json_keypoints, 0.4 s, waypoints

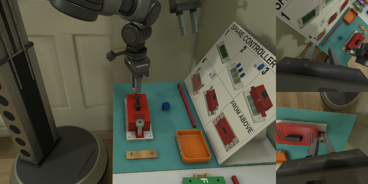R 477 -31 871, 0 0 -100, -65 76 1, 24. L 620 154 1033, 33 -29 -90, -66 -76 0, 44. Base. Camera 683 -672 1354, -24 76 -60, 95 31 2
{"right": {"points": [477.3, -31.3, 990.5, 491.3, -47.4, 870.4, 462.7, -14.1, 870.7]}, "left": {"points": [581.2, 188.9, 1140.5, 599.5, 130.2, 1032.7, 641.2, 178.3, 1032.4]}, "base": [0.0, 0.0, 0.000]}

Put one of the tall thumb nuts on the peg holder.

{"right": {"points": [477.4, -31.0, 991.4, 487.1, -30.6, 871.4, 467.1, -30.7, 871.5]}, "left": {"points": [581.4, 188.8, 1140.7, 599.8, 130.2, 1032.9, 641.5, 178.2, 1032.6]}}
